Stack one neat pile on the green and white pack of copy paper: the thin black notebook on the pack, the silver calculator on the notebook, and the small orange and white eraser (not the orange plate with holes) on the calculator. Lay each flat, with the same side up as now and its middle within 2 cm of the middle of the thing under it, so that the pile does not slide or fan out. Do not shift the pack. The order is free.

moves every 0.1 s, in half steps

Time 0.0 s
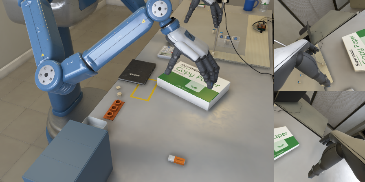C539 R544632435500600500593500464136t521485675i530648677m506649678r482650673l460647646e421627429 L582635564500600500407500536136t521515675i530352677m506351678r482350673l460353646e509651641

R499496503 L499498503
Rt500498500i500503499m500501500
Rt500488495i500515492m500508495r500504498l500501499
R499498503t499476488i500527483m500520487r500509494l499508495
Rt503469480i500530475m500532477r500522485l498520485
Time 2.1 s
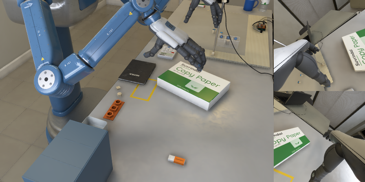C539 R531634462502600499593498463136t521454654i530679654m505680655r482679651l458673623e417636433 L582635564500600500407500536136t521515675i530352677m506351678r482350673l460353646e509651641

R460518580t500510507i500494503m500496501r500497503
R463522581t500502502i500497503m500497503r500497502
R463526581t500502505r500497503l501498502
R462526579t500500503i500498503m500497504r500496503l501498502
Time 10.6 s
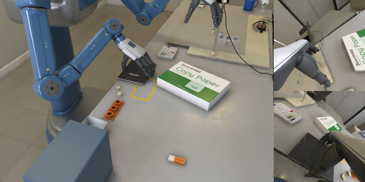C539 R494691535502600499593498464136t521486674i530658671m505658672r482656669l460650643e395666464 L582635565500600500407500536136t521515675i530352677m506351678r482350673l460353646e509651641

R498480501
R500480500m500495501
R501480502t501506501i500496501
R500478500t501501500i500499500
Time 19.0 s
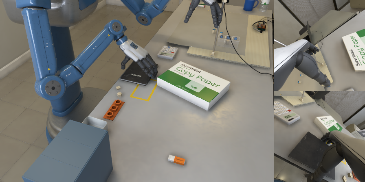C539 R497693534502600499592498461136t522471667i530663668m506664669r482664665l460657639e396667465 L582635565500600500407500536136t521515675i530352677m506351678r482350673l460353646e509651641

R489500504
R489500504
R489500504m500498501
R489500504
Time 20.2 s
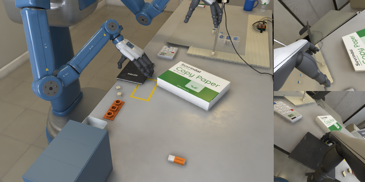C539 R492693536502600499592497461136t522471667i531662669m506663669r482664665l460657639e393667466 L582635565500600500407500536136t521515675i530352677m506351678r482350673l460353646e509651641

hold
R496502501i499499500m500497501
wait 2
Rm500496501
hold
R498502501t500502501i499500500m500496502r500497501l500499501
R498500501501500504500t500503502i500501500m500499500r500495503l500498501
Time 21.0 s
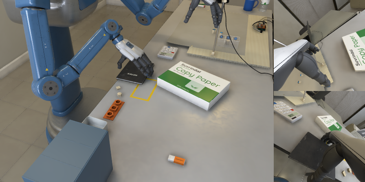C539 R492693536502600499592497462136t522471668i530662668m506663669r482662665l460657639e393667466 L582635565500600500407500536136t521515675i530352677m506351678r482350673l460353646e509651641

Rt500506502i500498501m500498500r500495503l500498502
R498500501504500505500t500514504i500492503m500495501r500498501
Rt500523506i500487504m500492502r500496501
Rt500518504i500490503m500493502
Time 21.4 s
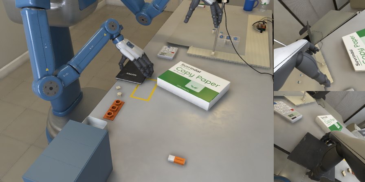C539 R492693536501600500592499462136t521485672i530656670m506662669r482658667l460655641e393667466 L582635565500600500407500536136t521515675i530352677m506351678r482350673l460353646e509651641

R498502501t500519504i500490503m500491502r500497501
Ri500489504
Rm500492503l500499501
Rt500518503i499487504
Rt501519503i499486504m500493503l500498501
Ri499485505m500493503r500497501l500498501
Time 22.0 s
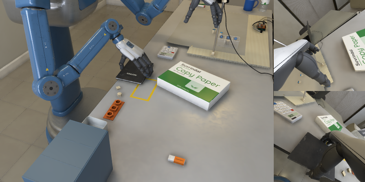C539 R492692536501600499592499462136t521486673i530657671m505659670r482658667l461653642e393667466 L582635565500600500407500536136t521515675i530352677m506351678r482350673l460353646e509651641

hold
hold
Rt501520504m500493503
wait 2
Rt501521504i500485505r500497501l500499501
hold
R498504501
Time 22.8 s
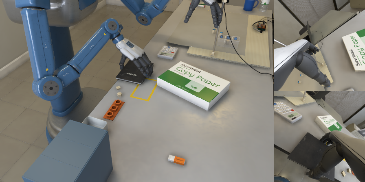C539 R492692536501600499592498462136t521486673i530657672m505658671r482658667l460651643e393667466 L582635565500600500407500536136t521515675i530352677m506351678r482350673l460353646e509651641

R498502501
R498500501
R498498501t501522504i499484505m500493502l500499500
R498496501
R498494501
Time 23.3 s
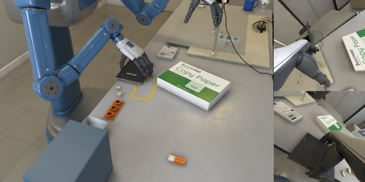C539 R492692536501600500592499462136t522486674i530656672m505658672r482658667l461650643e393667466 L582635565500600500407500536136t521515675i530352677m506351678r482350673l460353646e509651641

R498492501
R498490501t500523504i500484505r500497501l500500501
R501488502
R501488502
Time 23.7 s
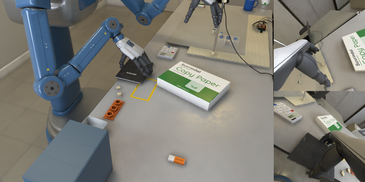C539 R492691536500600500592500462136t522485674i530656672m505657672r482657668l460650644e394668467 L582635565500600500407500536136t521515675i530352677m506351678r482350673l460353646e509651641

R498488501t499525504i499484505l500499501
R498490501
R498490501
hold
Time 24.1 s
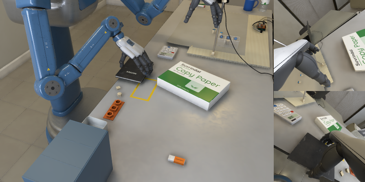C539 R492689536500600500592500462136t522485674i529656673m505657672r482657668l461648645e395668467 L582635565500600500407500536136t521515675i530352677m506351678r482350673l460353646e509651641

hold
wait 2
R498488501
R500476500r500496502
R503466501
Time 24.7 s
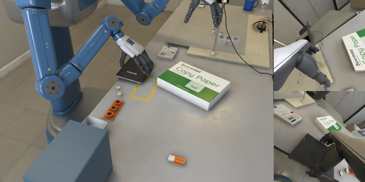C539 R492687536500600500592500462128t521499676i529645676m505653673r482655669l461648645e396668467 L582635565500600500407500536136t521515675i530352677m506351678r482350673l460353646e509651641

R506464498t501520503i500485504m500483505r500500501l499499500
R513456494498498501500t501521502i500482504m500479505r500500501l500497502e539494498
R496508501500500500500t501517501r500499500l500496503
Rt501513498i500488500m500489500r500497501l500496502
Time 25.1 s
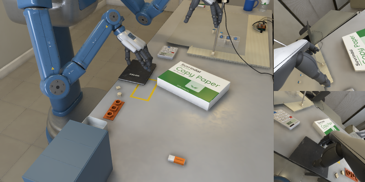C539 R494682536500600500592500462082t522526679i529625681m505633678r482654670l461644647e400667467 L583635565500600500407500536136t521515675i530352677m506351678r482350673l460353646e509651641

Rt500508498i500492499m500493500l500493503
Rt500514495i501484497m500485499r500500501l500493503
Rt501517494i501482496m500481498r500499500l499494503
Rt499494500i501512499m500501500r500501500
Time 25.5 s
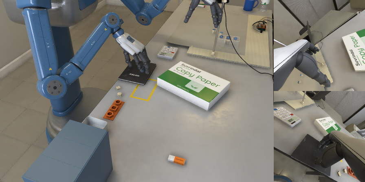C539 R492685537500600500592500462047t523542674i530606678m506616677r482652671l462631653e397668468 L582635565500600500407500536136t521515675i530352677m506351678r482350673l460353646e509651641

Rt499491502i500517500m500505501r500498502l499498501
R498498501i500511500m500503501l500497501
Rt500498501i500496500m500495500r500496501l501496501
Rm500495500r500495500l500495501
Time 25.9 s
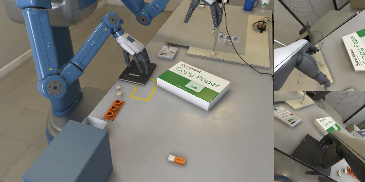C539 R492685537500600500592500462064t522533676i530619678m506618678r483649673l461628655e397668468 L582635565500600500407500536136t521515675i530352677m506351678r482350673l460353646e509651641

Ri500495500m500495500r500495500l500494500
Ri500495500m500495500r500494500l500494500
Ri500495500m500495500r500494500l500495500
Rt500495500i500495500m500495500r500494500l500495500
